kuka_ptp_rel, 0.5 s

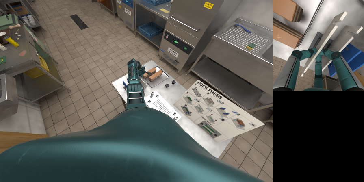R joints -14 45 42 -36 -67 -115, 642 79 73, 0 0 -100, -73 68 0, 1, tips 0 -13 152, 5 3 151, -6 3 150. Torso joints 783. Base. Camera 94 12 810, 47 8 -88, 17 -99 0

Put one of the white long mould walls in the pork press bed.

PTP_REL {A1 0.33, A2 -1.38, A3 10.28, A4 1.79, A5 -7.13, A6 -5.62}
GRIP(35.0)
